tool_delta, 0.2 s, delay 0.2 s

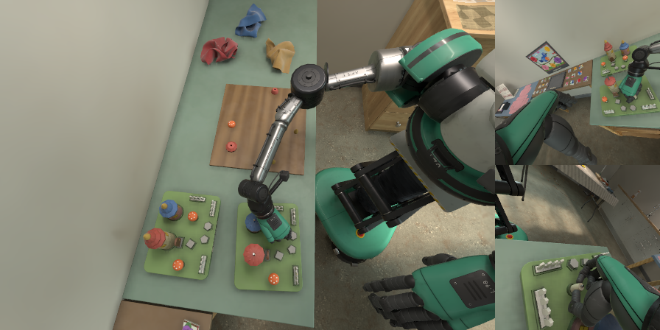R 69 761 93, -3 100 0, 65 2 -76, 5, tips 18 32 106, 19 60 108, 6 45 65, -10 42 57, -21 41 52. L 247 436 -27, 0 100 0, 92 0 39, 96, tips 15 12 123, 21 -106 124, 4 -106 125, -13 -107 122, -28 -104 102. Base. Camera 797, -3 92 39, 100 3 0

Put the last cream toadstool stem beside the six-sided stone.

R500500509500500500496t500501499i501496498m500500500r500500500l500500500 L500500500 B500500500
